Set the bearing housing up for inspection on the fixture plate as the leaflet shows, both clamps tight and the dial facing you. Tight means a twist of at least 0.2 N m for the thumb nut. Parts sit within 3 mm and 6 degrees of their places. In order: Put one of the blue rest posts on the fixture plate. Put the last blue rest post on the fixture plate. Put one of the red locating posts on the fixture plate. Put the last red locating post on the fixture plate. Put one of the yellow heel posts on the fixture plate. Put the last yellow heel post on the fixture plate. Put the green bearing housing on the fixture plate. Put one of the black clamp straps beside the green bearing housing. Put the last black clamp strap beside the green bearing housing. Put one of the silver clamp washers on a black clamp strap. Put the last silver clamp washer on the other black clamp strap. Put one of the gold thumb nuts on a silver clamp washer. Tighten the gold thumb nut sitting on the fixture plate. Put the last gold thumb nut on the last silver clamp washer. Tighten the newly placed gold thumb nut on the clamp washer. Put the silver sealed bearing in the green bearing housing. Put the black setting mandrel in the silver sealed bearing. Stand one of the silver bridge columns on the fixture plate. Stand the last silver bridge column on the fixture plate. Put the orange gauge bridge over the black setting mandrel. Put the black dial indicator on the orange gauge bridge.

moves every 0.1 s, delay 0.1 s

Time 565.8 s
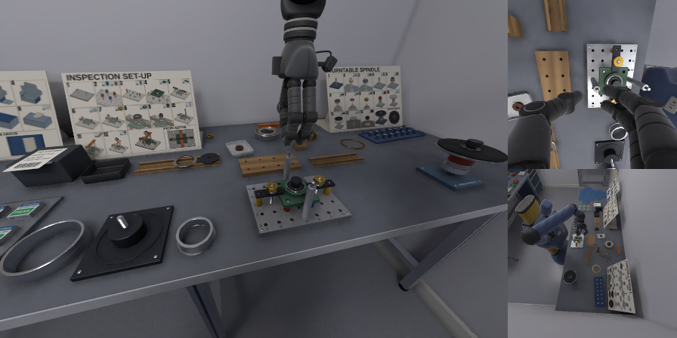C534 R521538346500600490514490401032t500472676i515527678m485527678e617446295 E497534

R500496528501519499500
R500498526501519499500e492498505
R500499524501519500500e491495500
R499499523501518500500
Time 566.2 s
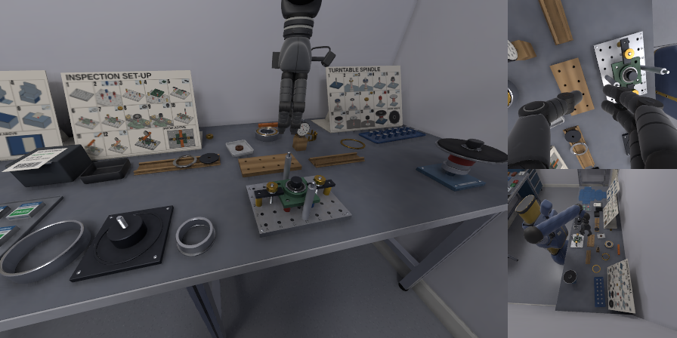C534 R522537359498599490484490402033t500471676i515527678m485527678e613446297 E497534

R499499522502518499500
R500499523501518499500
R501499522501519500500
R501499521501519500500e499506510
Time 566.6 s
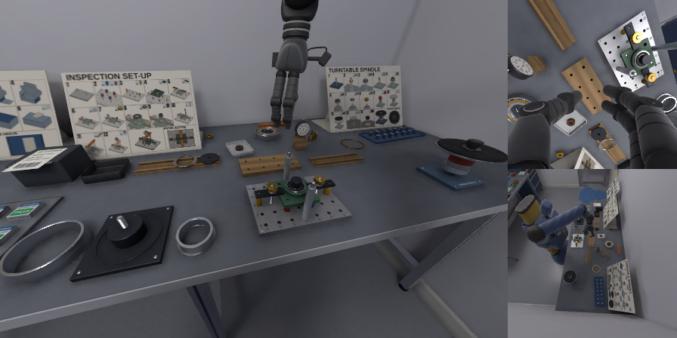C534 R522537369496600492458491410034t500471676i515527678m485527678e610446301 E497534

R501498520501518500500
R499498519501518499500
R499498519501518499500
R499499518501518499500e493500505
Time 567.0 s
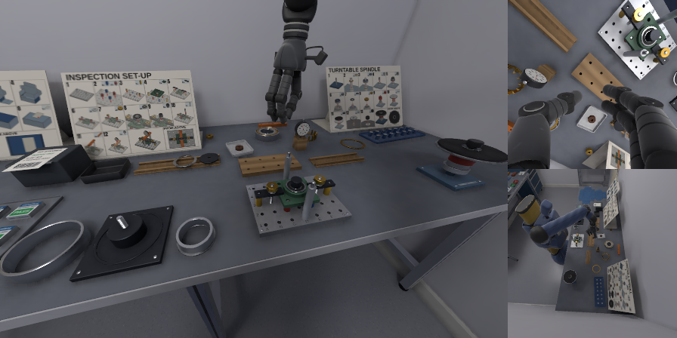C534 R523536378494600494435492425034t500471676i515527678m485527678e609448305 E497534

R499498518501519500500e491495499
R499497517501519500500
R500497518501518500500
R500499519501518499500
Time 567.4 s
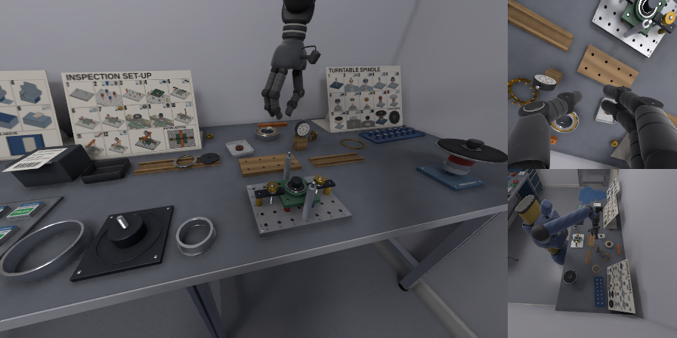C534 R523536385493600496419492442034t500471676i515527678m485527678e606447306 E497534

R499498519501518499500e493504510
R498497517501518499500
R499497516501519500500
R500499517500519500500e493502507
